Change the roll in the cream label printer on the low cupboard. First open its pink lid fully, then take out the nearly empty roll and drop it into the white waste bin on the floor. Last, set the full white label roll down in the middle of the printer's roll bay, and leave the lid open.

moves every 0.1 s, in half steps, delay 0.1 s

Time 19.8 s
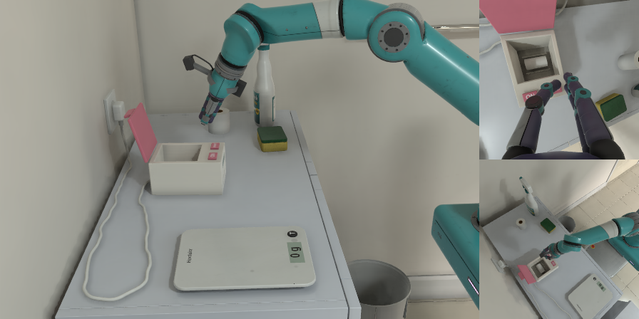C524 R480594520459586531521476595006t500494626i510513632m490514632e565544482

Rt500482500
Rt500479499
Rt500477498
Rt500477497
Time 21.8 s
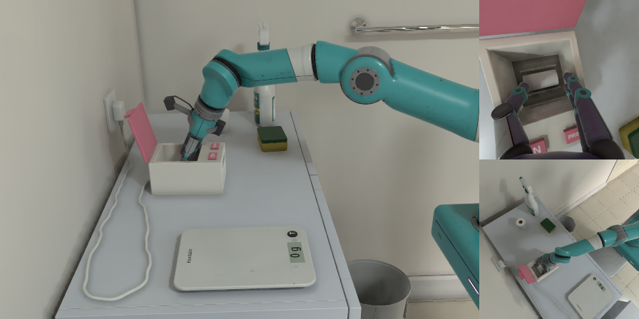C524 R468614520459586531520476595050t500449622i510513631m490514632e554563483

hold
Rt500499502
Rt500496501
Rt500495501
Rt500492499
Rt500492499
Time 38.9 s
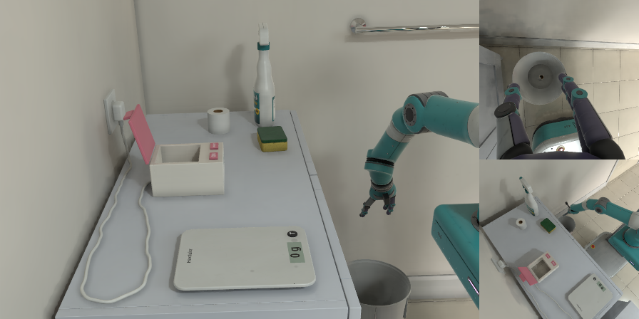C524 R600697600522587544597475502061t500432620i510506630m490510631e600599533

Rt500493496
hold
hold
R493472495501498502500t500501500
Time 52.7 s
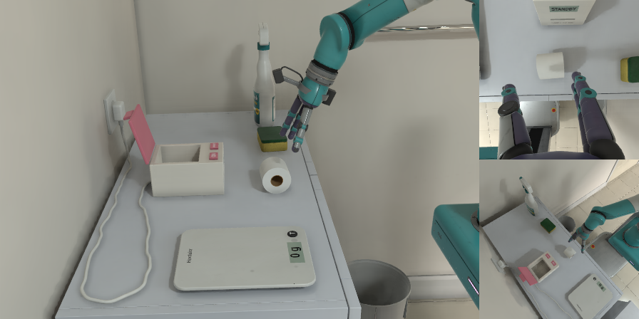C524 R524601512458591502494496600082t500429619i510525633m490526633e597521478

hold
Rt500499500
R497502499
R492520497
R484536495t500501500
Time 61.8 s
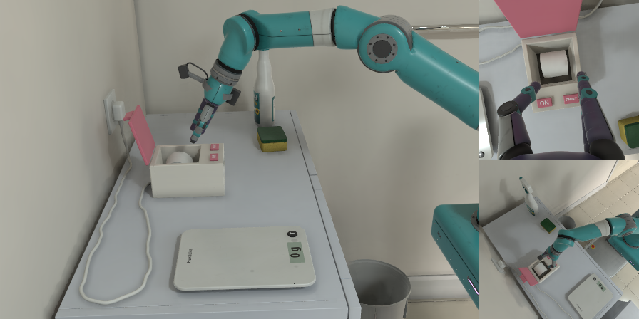C524 R477597515453588507508497600055t500465623i510533632m490536632e562550486

hold
Rt500501499
hold
R504494500
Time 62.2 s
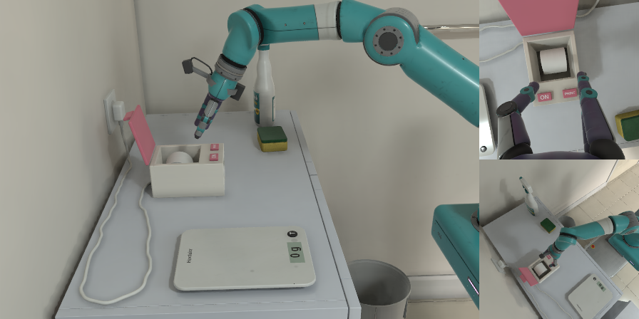C524 R478596515454588507508497600056t500464623i510533632m490536632e564547486

R521476501502500499500
R541456501504500500500
R555442501506502499500
R555438501507502496500
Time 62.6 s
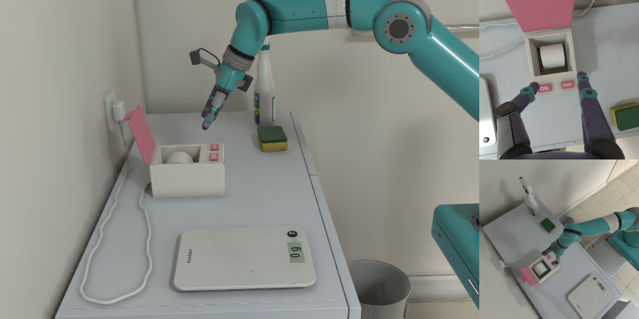C524 R483590515454588508508495600056t500465622i510533632m490536632e568542485

R547446500505500497500
R537460501504500498500
R521478501
hold
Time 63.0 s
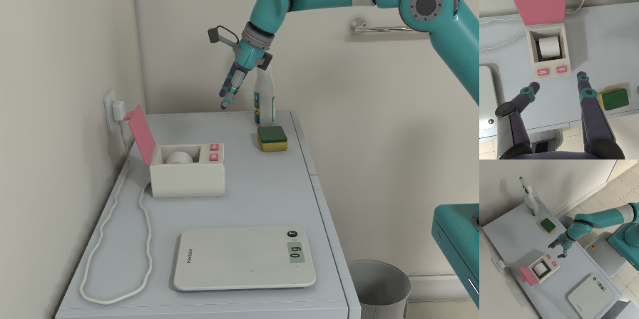C524 R492580515455588512509491599056t500465622i510533632m490536632e577532482

hold
hold
hold
hold
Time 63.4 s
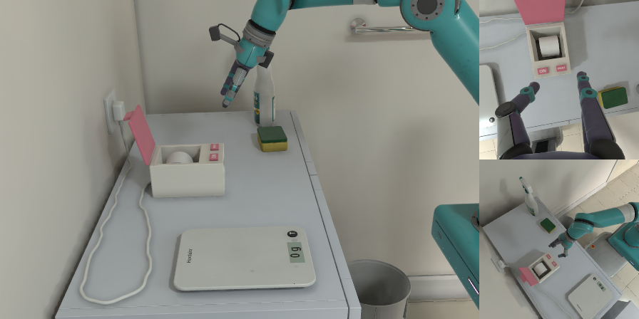C524 R492580515455589512509491599056t500465622i510533632m490536632e578532481

hold
hold
hold
hold
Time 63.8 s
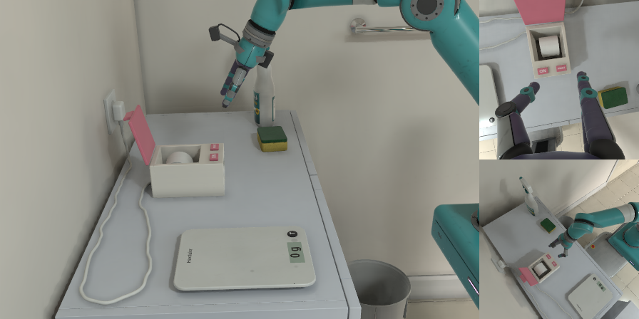C524 R492580515455589512509491599056t500465622i510533632m490536632e578532481

hold
hold
hold
hold
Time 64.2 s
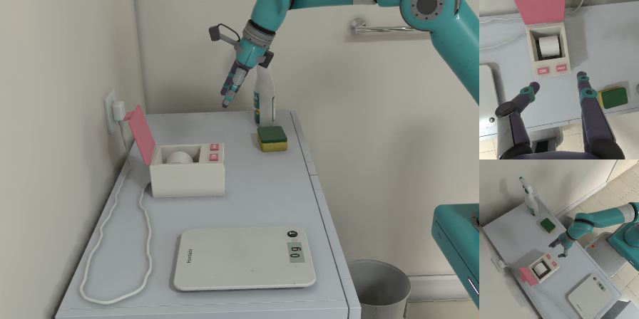C524 R492580515455589512509491599056t500465622i510533632m490536632e578532481

done
